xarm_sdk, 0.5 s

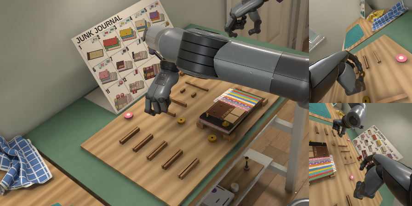R 442 -163 993, 0 0 -100, 91 42 0, 21, tips 17 21 107, 26 72 109, 6 44 75, -13 41 67. L 579 177 882, 1 2 -100, -2 -100 -2, 6, tips 16 -28 109, 25 -57 110, 6 -45 65, -13 -42 58. Base. Camera 58 865 1581, 49 -63 -61, -84 -52 -14
right.set_servo_cartesian([442.1, -163.3, 993.1, 179.7, 0.0, 115.0])
right.set_gripper_position(184)
right.move_thumb(17.2, 20.7, 107.4)
right.move_index(26.3, 72.0, 109.2)
right.move_middle(5.6, 43.9, 74.7)
right.move_ring(-13.1, 40.5, 67.0)
left.set_servo_cartesian([579.0, 177.2, 882.2, -178.8, -0.3, -1.4])
left.set_gripper_position(54)
left.move_thumb(16.2, -28.4, 108.6)
left.move_index(24.8, -57.4, 110.4)
left.move_middle(5.6, -44.6, 65.0)
left.move_ring(-13.5, -42.0, 57.5)
base.move(0.0, 0.0, 0.0)

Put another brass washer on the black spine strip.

right.set_servo_cartesian([441.9, -163.1, 993.1, 179.7, 0.0, 115.0])
right.set_gripper_position(185)
right.move_thumb(17.3, 20.5, 108.1)
right.move_index(26.6, 72.0, 109.2)
right.move_middle(5.6, 43.9, 74.8)
right.move_ring(-13.5, 40.5, 67.1)
left.set_servo_cartesian([501.5, 139.1, 881.4, -179.1, -0.1, 13.4])
left.set_gripper_position(0)
left.move_thumb(18.2, -34.5, 105.7)
left.move_index(24.8, -51.0, 106.6)
left.move_middle(5.6, -44.6, 64.9)
left.move_ring(-13.3, -42.1, 57.5)
